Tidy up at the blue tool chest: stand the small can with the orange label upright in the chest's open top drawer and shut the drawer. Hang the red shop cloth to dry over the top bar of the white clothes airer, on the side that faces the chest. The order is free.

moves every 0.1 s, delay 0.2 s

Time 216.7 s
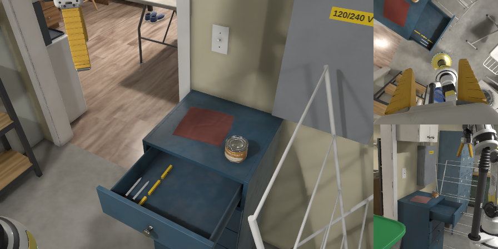C539 R441582417500600500526500403111e356572381

hold
R505505502500499500500
R514514506501496499500
R524523511502494498500
R530530514502492497500
R534534516503491496500
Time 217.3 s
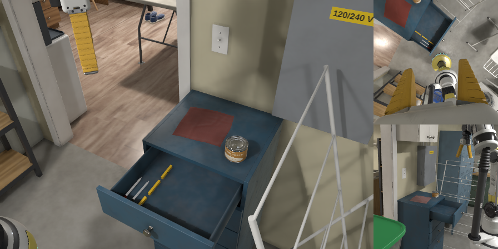C539 R445586418501600501529501404111e357572381

R535534517503491496500
R535534516503491496500
R536535516503491496500
R535535516503491496500
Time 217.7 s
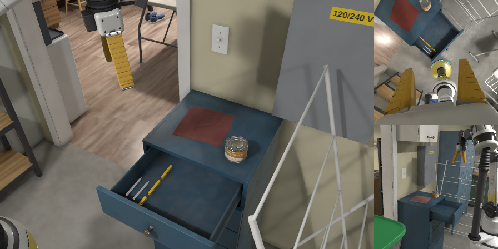C539 R458599424505600504540502408111e360573383

R535535517503490496500
R535534517503491496500
R536535516503491496500
R535535516503491496500
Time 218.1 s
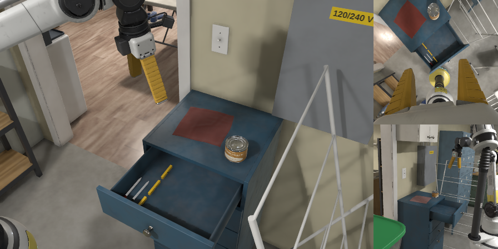C539 R475616432509599510554504416111e367575385

R535534516503491496500
R535534516503491496500
R536536516503490496500
R536536516503490496500
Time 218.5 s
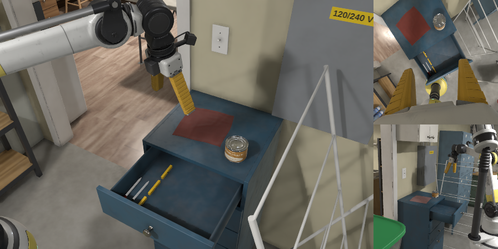C539 R490631439512598516565504424111e377578389

R535535517503491496500
R535535517503492496500
R535536516503492496500
R535537516502492496500
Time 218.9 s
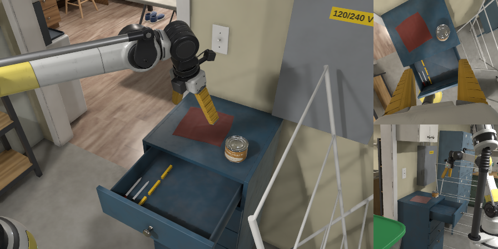C539 R506647446515597522576503435111e390585393

R534537516502492497500
R533537516502493497500
R533538515502494497500
R531537514502496498500
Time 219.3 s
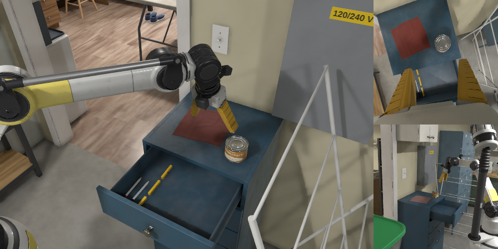C539 R521663453516595526583502444111e404595398

R530538514502497498500
R525533511
R517525508500499499500
R509515505
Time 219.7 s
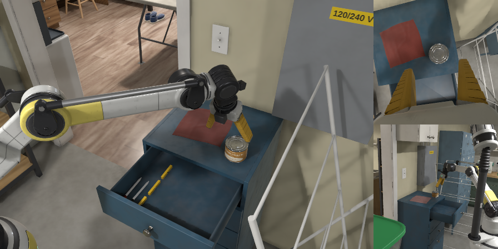C539 R534679459517594530586501450111e417611402

R504506502
hold
hold
R500501500
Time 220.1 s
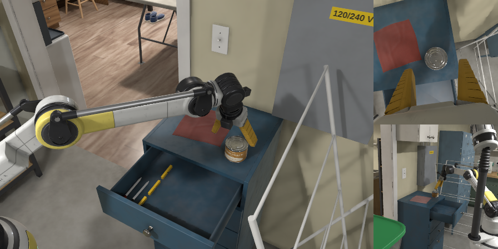C539 R538685461517594530587500450111e422619404

R502510503
R504519506501500499500
R506527509
R506530510501500499500
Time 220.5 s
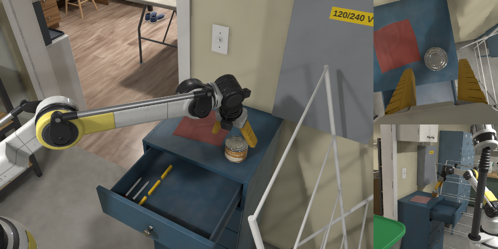C539 R538686461517594530587500450111e422620404

R507531511
R506531510502500500500
R505527508
R504519506501500499500
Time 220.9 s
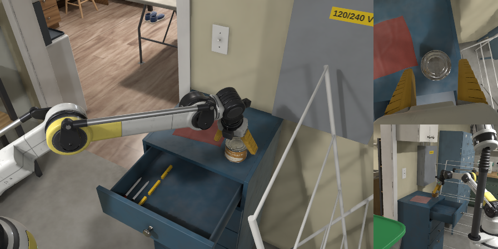C539 R541700466518593531587500450111e425627406

R502510504
hold
hold
R500500500500500500460
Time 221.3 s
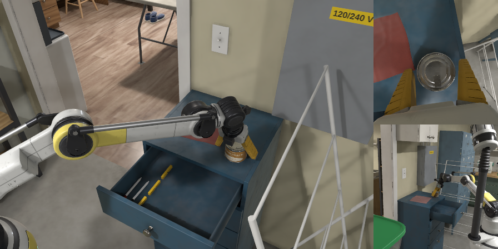C539 R542707468519593533587500450111e427633408

R500500500500500500460
R500500500500500500460
hold
R500500500500500500460
R500500500500500500460
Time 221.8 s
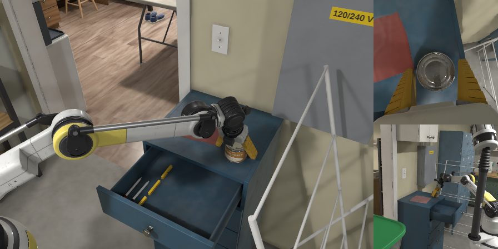C539 R542707468519593533587500450100e427633408

R500499500500500500490
R500499500500500500490
R500499500500500500490
hold
hold
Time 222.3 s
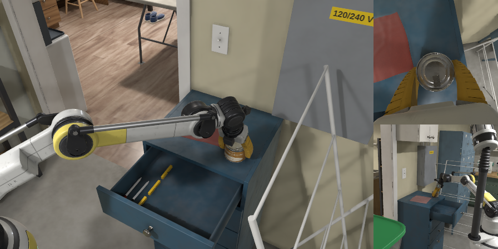C539 R542708468519593532587500450077e427633408

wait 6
R498486498
R495474495
R484471484
R472478473
R464487466
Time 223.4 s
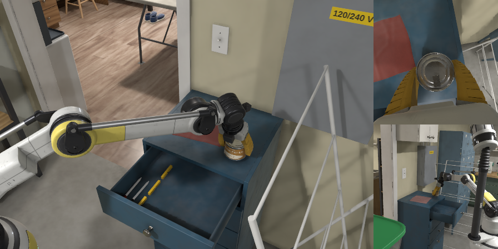C539 R541702467519593532587500450077e426629407

R461494464
R460499462
R460500461
R460502462
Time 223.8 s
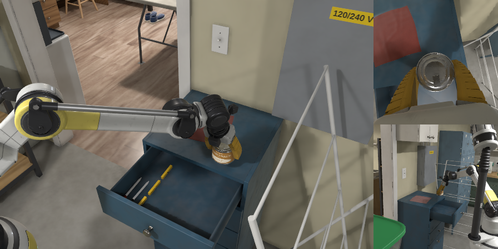C539 R530697456520592533587499450077e414606400

R463508465499500502500
R469521471
R477533477
R487544487
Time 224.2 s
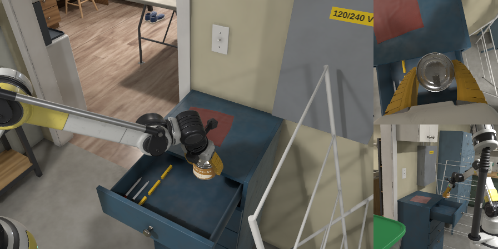C539 R511699439520592533586499450077e403593392

R495548494
R499548498
R499544499
R499535500
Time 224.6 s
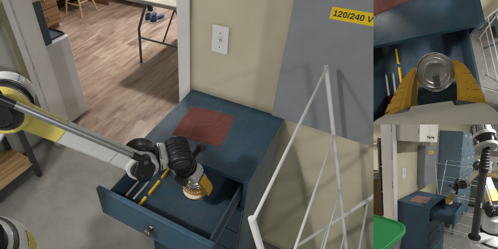C539 R504716432519592533586500450077e406596391

R500526500
R500518500
R499512499
R499506500
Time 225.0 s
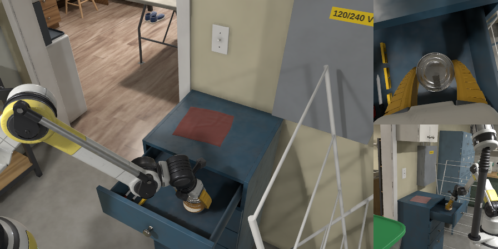C539 R504731432519593533586500450077e415605393

hold
R500499500
hold
hold
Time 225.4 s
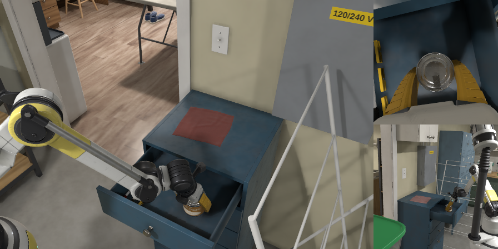C539 R504736432519593532586500450077e416607393

hold
hold
hold
hold
R500501500500500500521
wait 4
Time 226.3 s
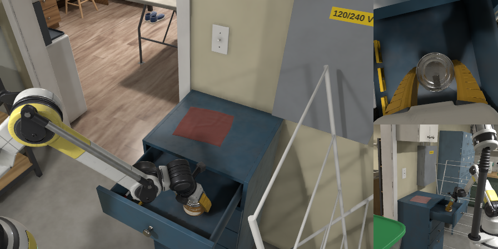C539 R504736432519593532587500450078e416607393

hold
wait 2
R500488500
R500474500
R498461499
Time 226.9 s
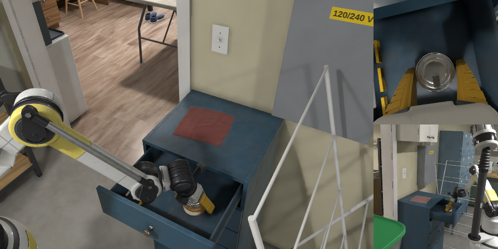C539 R504736432519593532587500450100e417607393

R497455498
R491452495
R484455490500500500493
R474466481497500502500
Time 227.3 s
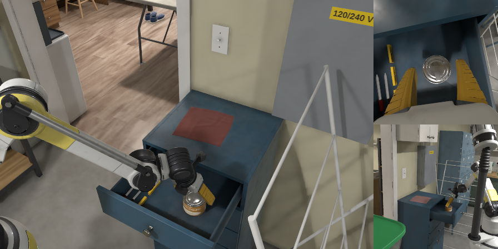C539 R504724432519593532587500450100e409599392

R467479473494500503483
R463490467491500505500
R461497465490500506490
R461500463489500507500
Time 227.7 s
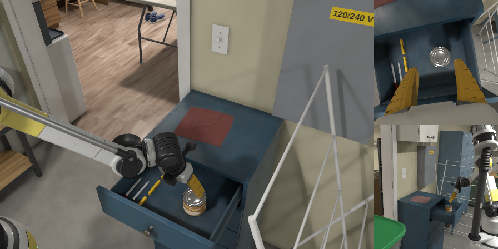C539 R495707426517594529587500450093e395587387

R461501463489500507489
R461502464488500507500
R462504465488500507486
R471516473491500506500
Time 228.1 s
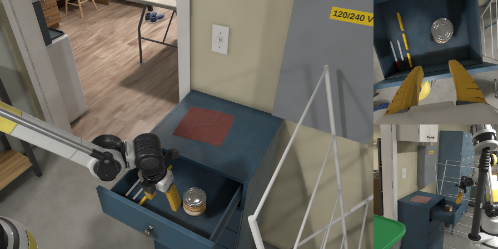C539 R479706411509598516586500450070e386581384

R481528482494500504493
R491531491
R497524497498500501500
R499513499
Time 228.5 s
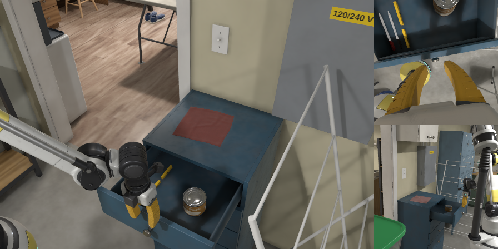C539 R464712398501600502586500450044e384580383

R500505500
hold
hold
R505500507
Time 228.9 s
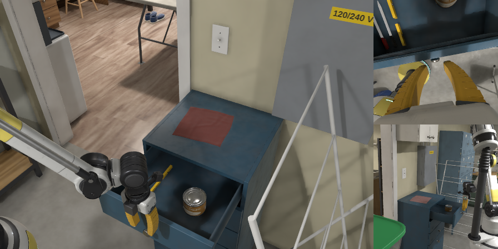C539 R463719397500600500586500450044e389583384

R509499515
R512500520
R513500523
R517500531
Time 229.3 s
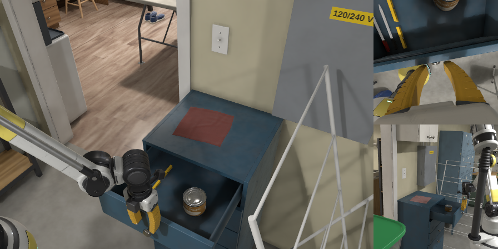C539 R465718400500600500586500450044e390584385

R521500538
R525500543
R525501544
R526501545
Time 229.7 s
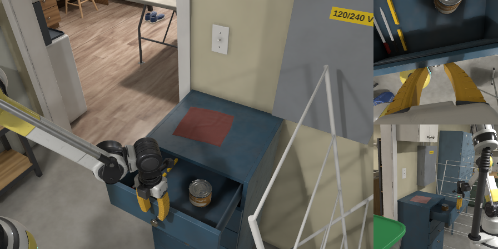C539 R472718412500600500586500450044e395587391

R526500545
R526500544
R525501543
R522501539
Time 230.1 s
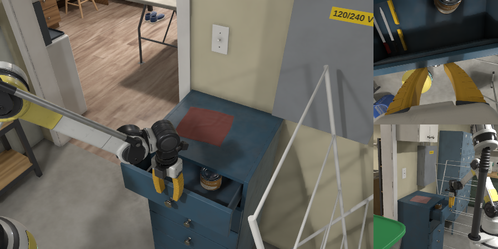C539 R483718431500600500586500450044e402594399

R519500534
R515500526
R511500519
R509500514
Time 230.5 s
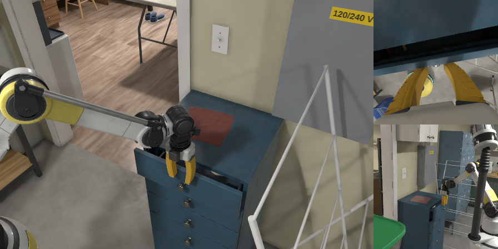C539 R493718447500600500586500450044e407602407

R507500513
R505500508
hold
R501500502
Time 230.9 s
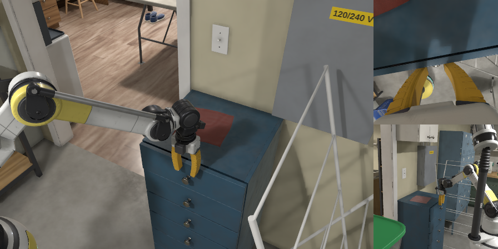C539 R497718454500600500586500450044e410607410

hold
R501498502
R499488499
R497474497
R498460500500502500500
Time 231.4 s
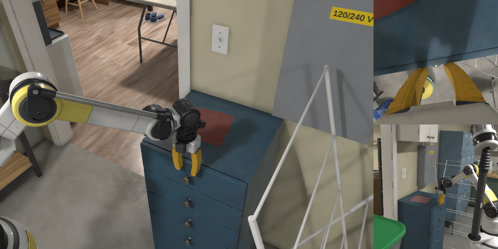C539 R497718455500600500586500450044e410607410

R502458505500505500500
R504469513500510500500
R504482517500515500500
R504491519500518500500
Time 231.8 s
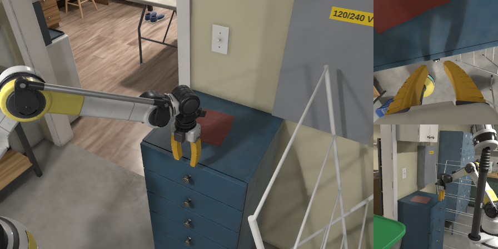C539 R497704455500600500585500447044e405601408

R504495518500518500500
R503497517500518500500
R503497517500518500500
R503498517500518500500
